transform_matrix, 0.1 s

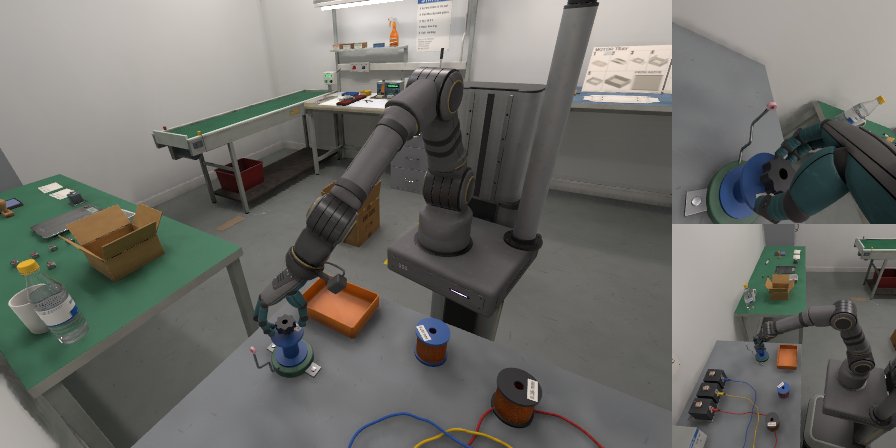R 552 -30 93, -2 3 -100, 81 -59 -3, 41, tips 13 12 105, 20 66 105, 6 66 105. Base. Camera 758 351 539, -58 -64 -51, -70 71 -8
matrix: 0.591 0.806 -0.018 0.552 0.806 -0.591 0.026 -0.030 0.010 -0.030 -1.000 0.093; gripper: 0.041; thumb: 0.013 0.012 0.105; index: 0.020 0.066 0.105; middle: 0.006 0.066 0.105
base: 0.000 0.000 0.000

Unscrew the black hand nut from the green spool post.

matrix: 0.935 0.354 0.004 0.554 0.354 -0.935 0.004 -0.031 0.005 -0.003 -1.000 0.096; gripper: 0.042
